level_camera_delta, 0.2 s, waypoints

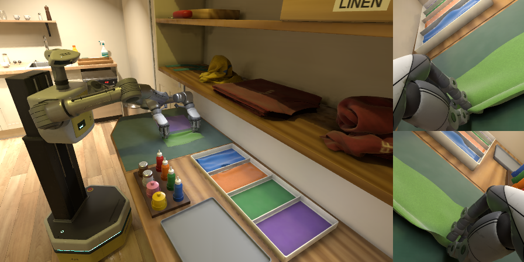R -190 671 1219, 3 100 -4, 56 -5 -83, 0, tips 18 45 134, 25 60 136, 7 58 135, -11 47 60. L -6 674 1319, 4 100 -4, -57 5 82, 0, tips 18 -48 133, 27 -60 137, 6 -51 133, -11 -47 61. Base. Camera 699, 1 46 89, 100 -2 0

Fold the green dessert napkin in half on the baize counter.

R500499500t501515495i499492497m499493497r500499500 L500498502499499501542t495528501i498479498m501470502r500504510 B500501500
